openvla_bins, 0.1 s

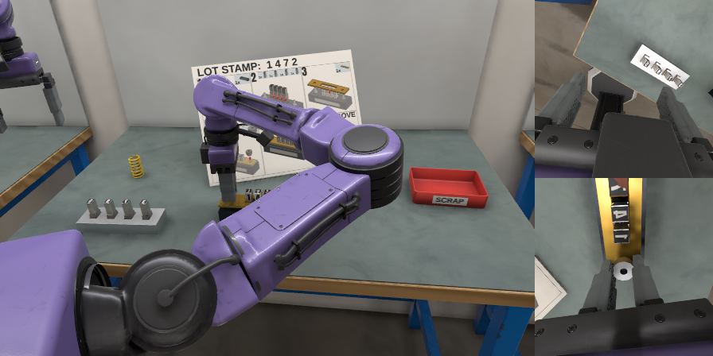R -82 30 837, 5 85 52, -1 52 -86, 24. L -459 -110 754, 6 85 52, 97 -17 19, 94. Camera 519, -5 -85 -52

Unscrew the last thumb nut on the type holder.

128 128 128 127 118 122 54 128 128 128 128 128 128 255
